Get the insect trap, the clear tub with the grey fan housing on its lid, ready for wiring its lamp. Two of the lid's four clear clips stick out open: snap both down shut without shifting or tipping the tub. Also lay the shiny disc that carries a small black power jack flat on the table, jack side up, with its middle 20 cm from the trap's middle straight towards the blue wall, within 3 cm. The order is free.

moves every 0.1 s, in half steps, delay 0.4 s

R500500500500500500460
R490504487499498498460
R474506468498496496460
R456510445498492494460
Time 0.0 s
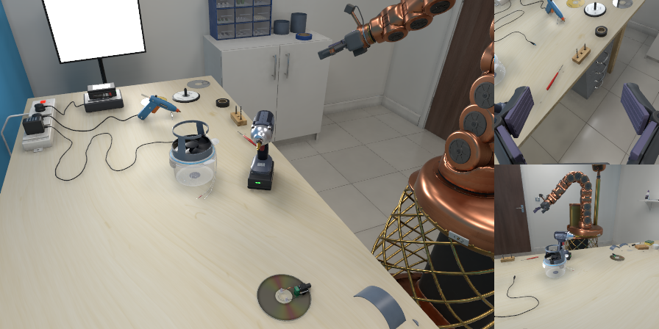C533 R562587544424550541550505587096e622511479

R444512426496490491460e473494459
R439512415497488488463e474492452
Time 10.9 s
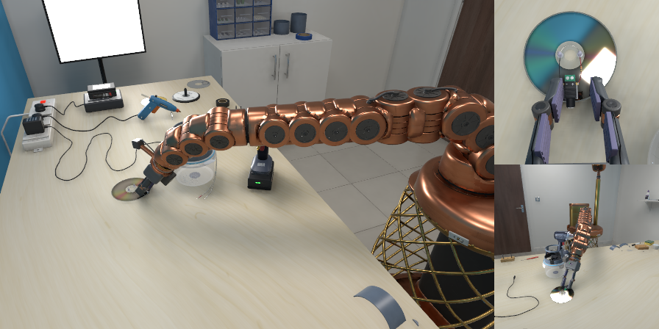C533 R422665465445579528544500590031e515602442

R541450490503510501500
R550454484503512501500
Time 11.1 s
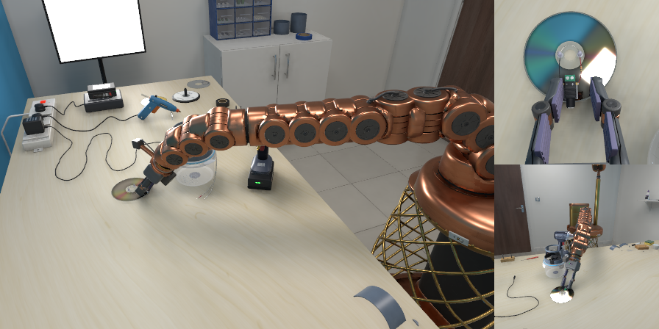C533 R422665465445579528544499590031e515602442

R559460485503518501500
R574466480505526502500
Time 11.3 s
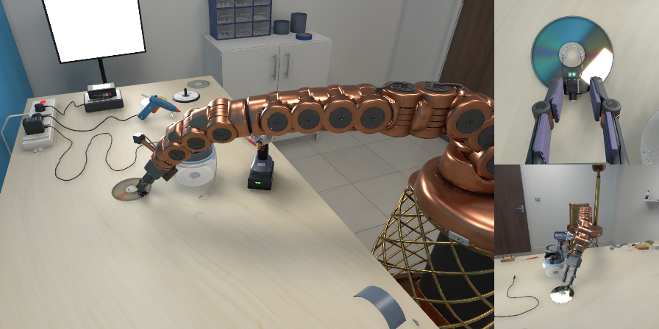C533 R425657463444578528545500589026e517588439

R587468480508530503500
R595468485509532505500
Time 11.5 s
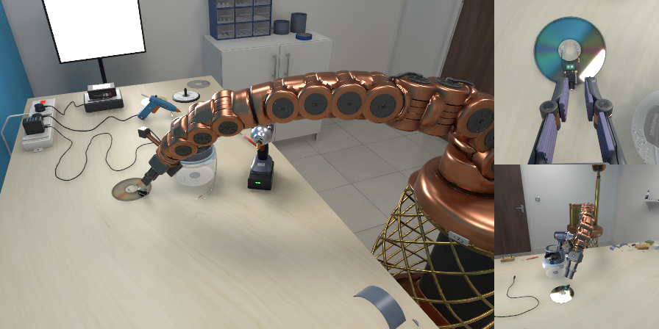C533 R429654462445577531548500588014e518583437

R601466493509536505500
R601466504509538505500
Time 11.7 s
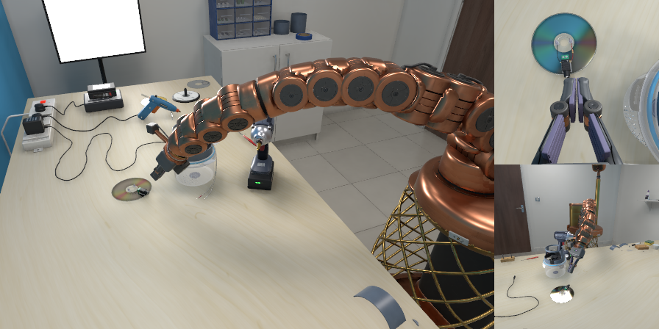C533 R438649460446576537556500583000e524571432

R598466512509536505500
R596468519509534505500
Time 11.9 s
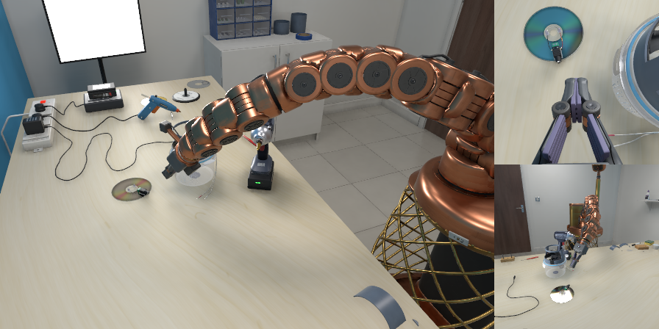C533 R448646457448573544564499577000e530565428

R588472520508532503500
R570478519505528502500
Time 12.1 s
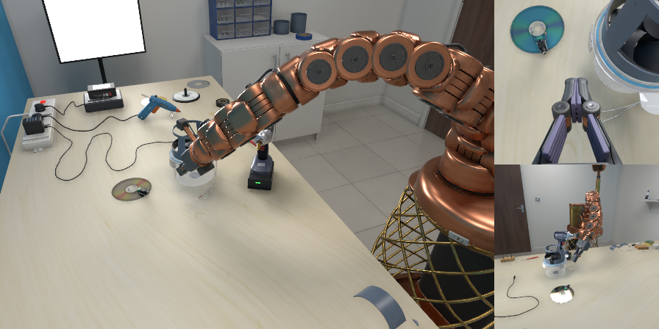C533 R458642457451570552573500568000e535559426

R545484514505520502500
R522492511
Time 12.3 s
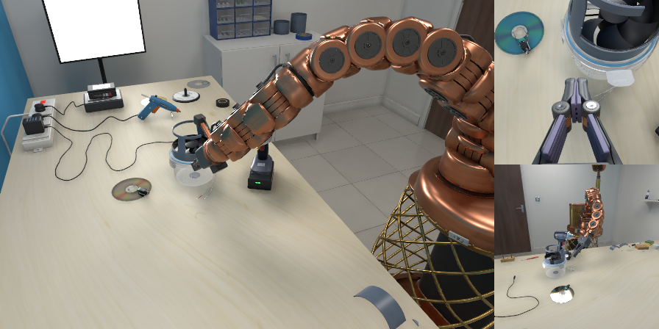C533 R466639457454568557578500562000e537556425

hold
R501500502501504497500
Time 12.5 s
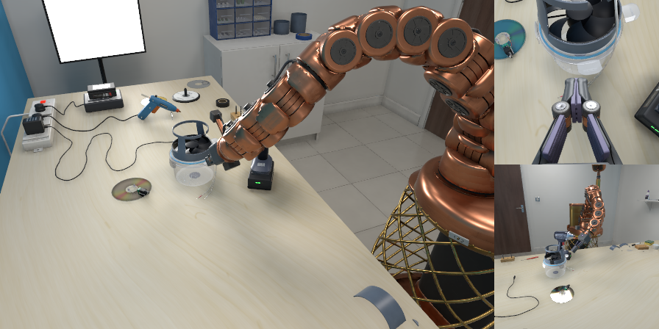C533 R477636459459565564585501553000e542551424

hold
hold
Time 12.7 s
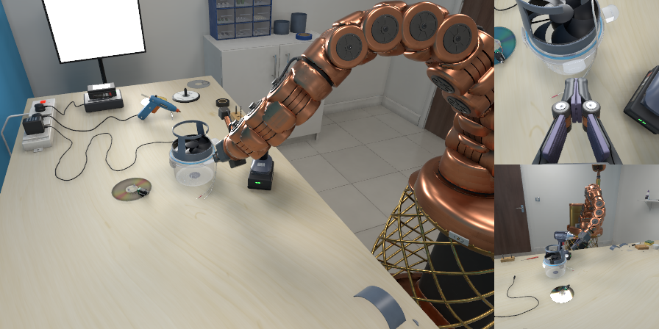C533 R479635460461564566587502550000e543550424

R486510525
R474522543
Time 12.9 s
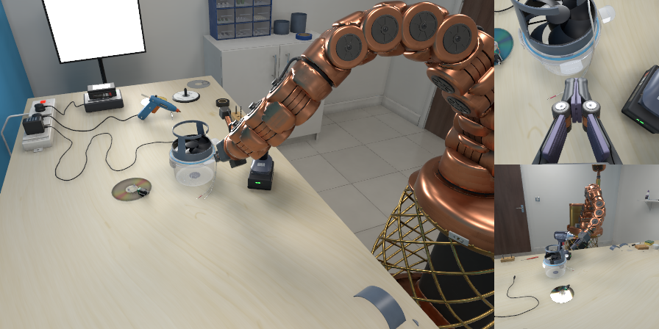C533 R479635461462564566587501549000e543550424

R475534545
R484538528
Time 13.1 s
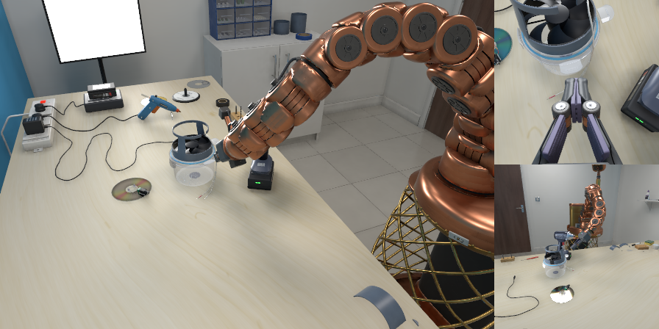C533 R479635460463565567588500548000e543550423

R494544511
R502542499
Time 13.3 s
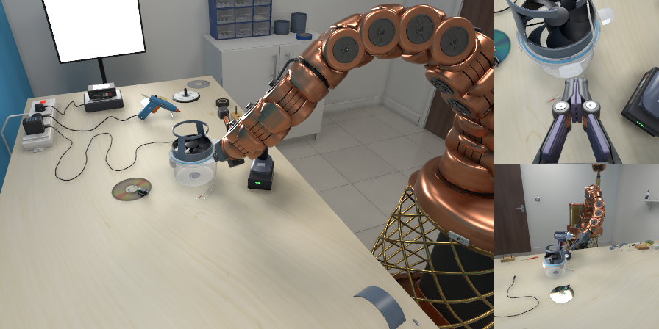C533 R477638465464565567588500548000e540553426

R502536499
R501530502
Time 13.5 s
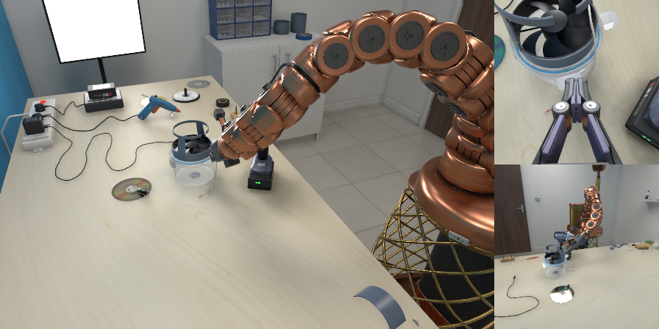C533 R475640468464565567588500548000e539554427

R498522505
R494514507
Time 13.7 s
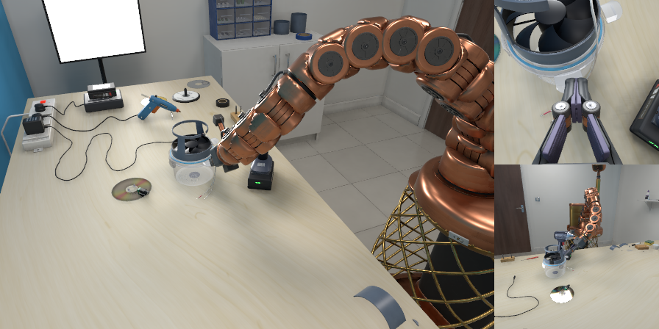C533 R475645468463565567588500548000e537558427

R492510507
R494508507
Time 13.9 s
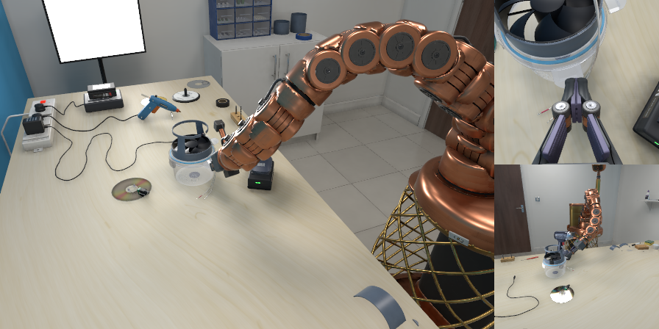C533 R475649468463564567588500548000e536562426

R497506503
R500502500500500500500
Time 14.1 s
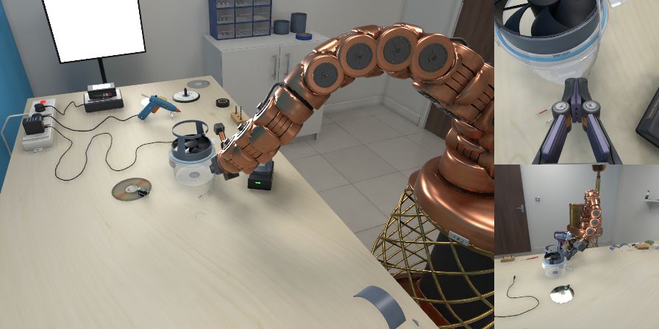C533 R475651469463564567588500548000e535563426

hold
R500500500
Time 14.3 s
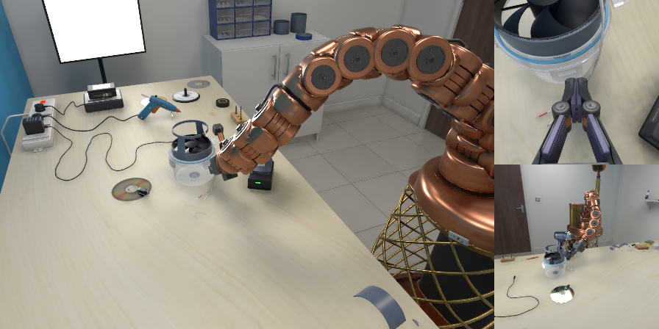C533 R474652470463564567588500548000e535564427

hold
R510492487
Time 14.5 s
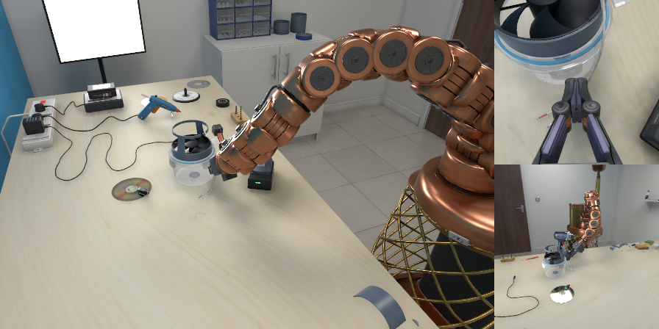C533 R474652470463564567588500548000e534565427

R527476461
R529448454500498500500
R516416470502494499500
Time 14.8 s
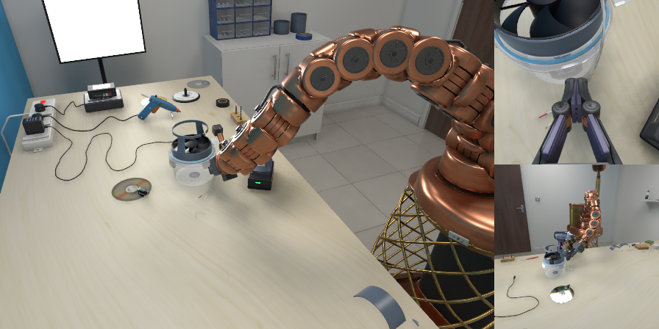C533 R474652470463564567588500548000e534565427

R508394493500490500500
R505392511499484498500
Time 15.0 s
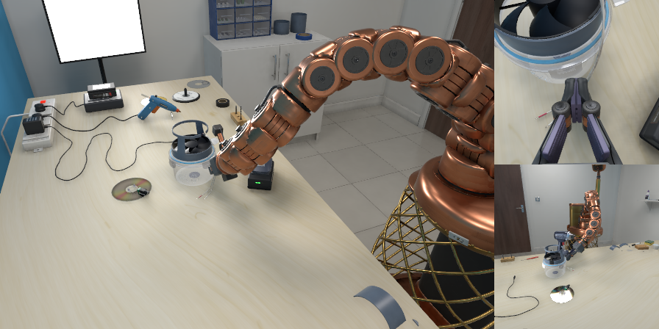C533 R474652469463564567588500548000e535564426

R499402530499476498500
R499426546500468500500
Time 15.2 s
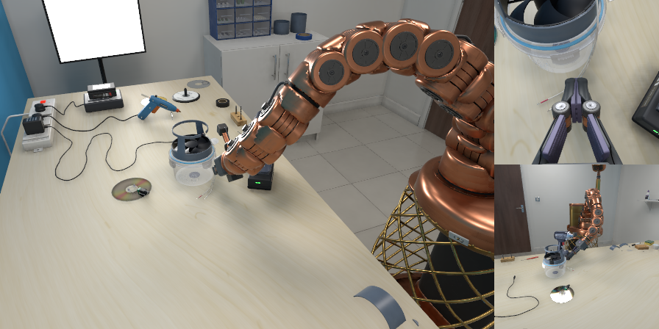C533 R478647464462564567587500549000e538559424

R503450555500464500500e551450583
R503466559500462500500
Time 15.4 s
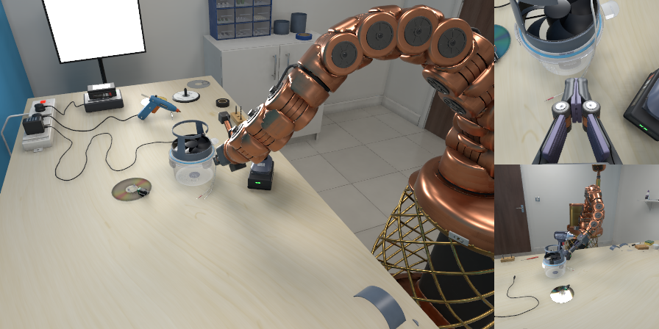C533 R479636462460564565585500552000e543550424

R503476559499460498500
R505484560499460498500
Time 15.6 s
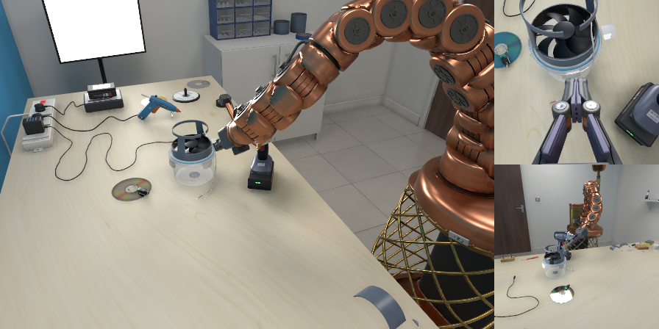C533 R479624466452564560579500562000e551538433

R505486560497460499500
R507494560497458499500
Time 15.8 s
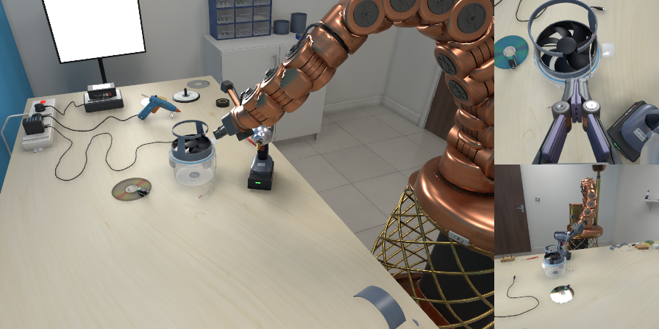C533 R479620470447564556572500569000e553536438

R507500560497458499500
R507502560498458501500
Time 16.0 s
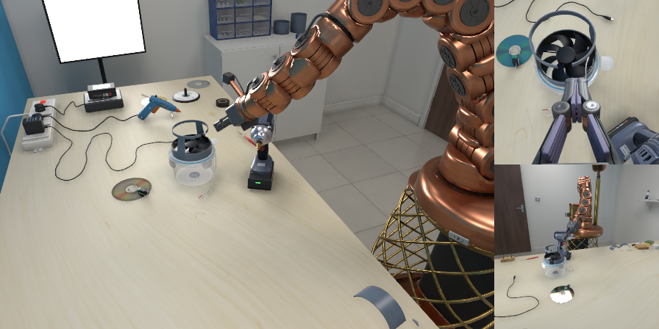C533 R479617478438564546559499581000e560532449

R506506558498458501500
R507512560500460500500
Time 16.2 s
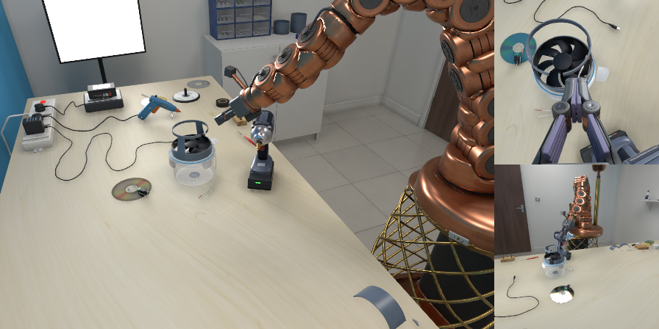C533 R480616483434564539550499587000e562531454

R508516557500460500500
R507520553498460501500e525542587
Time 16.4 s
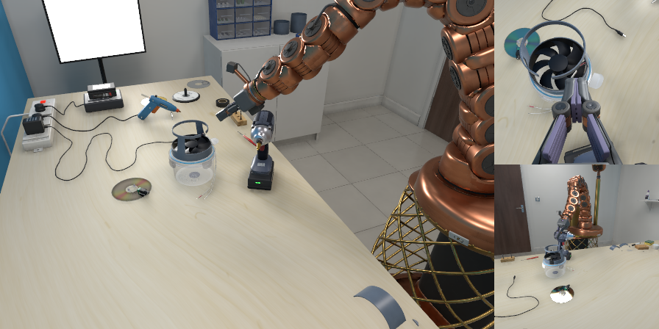C533 R481616489429564528537499593000e566532468

R507528545498458501500e507538571
R503532538499458503500
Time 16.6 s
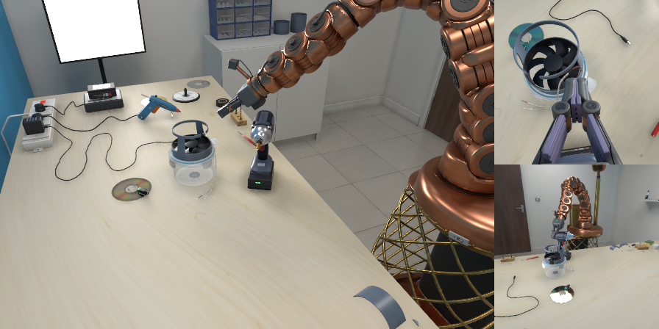C533 R481617495425564517523500597000e572534481

R504544526501460502500
R503548518501462502500
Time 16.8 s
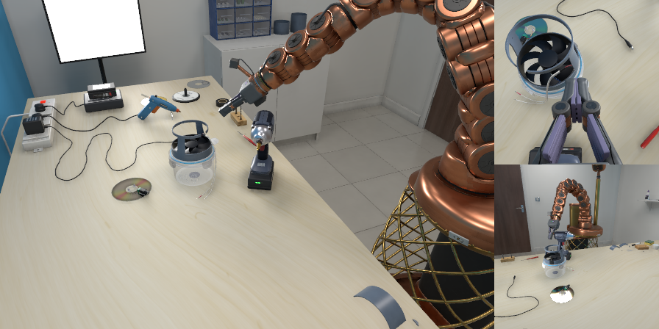C533 R482619502424565504505500600000e576541495

R503552507499466503500
R502542504499474503500
